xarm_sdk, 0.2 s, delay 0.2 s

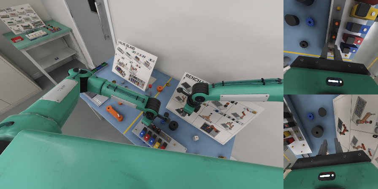R 449 -216 130, 0 0 -100, 86 -50 0, 25. L 378 -7 70, 0 0 -100, -87 50 0, 19. Base. Camera 128 9 715, 58 8 -81, 14 -99 0
right.set_servo_cartesian([448.7, -216.2, 130.4, -179.9, -0.1, 59.7])
right.set_gripper_position(193)
left.set_servo_cartesian([378.4, -6.9, 70.0, 179.8, 0.1, -119.9])
left.set_gripper_position(147)
base.move(0.0, 0.0, 0.0)

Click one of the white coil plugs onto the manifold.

left.set_servo_cartesian([376.1, -8.4, 67.1, 179.8, 0.1, -120.2])
left.set_gripper_position(77)
